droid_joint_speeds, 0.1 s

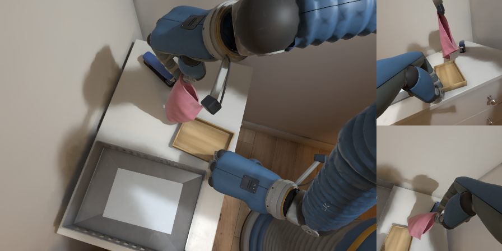R joints 107 -13 74 60 -99 -61 56, 748 276 266, 3 -7 -100, 92 38 0, 0, tips 26 63 197, 31 88 198, 11 72 102, -18 69 91. L joints 119 -11 12 136 40 68 27, 538 252 32, 32 -4 -95, -71 -67 -22, 0, tips 26 -62 198, 30 -88 200, 11 -72 101, -19 -69 90. Torso joints 305. Camera 469 417 817, 27 -15 -95, -49 -87 0

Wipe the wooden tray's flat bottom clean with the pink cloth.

[-0.31, -0.14, -0.12, -0.25, -0.16, 0.36, 0.10, 1.00, 0.000, 0.000, 0.000, 0.000, 0.000, 0.000, 0.000, 0.000, 0.000, 0.000, 0.000, 0.000, 0.00, 0.00, 0.00, 0.00, 0.01, 0.00, 0.00, 1.00, 0.000, 0.000, 0.000, 0.000, 0.000, 0.000, 0.000, 0.000, 0.000, 0.000, 0.000, 0.000, -0.001]
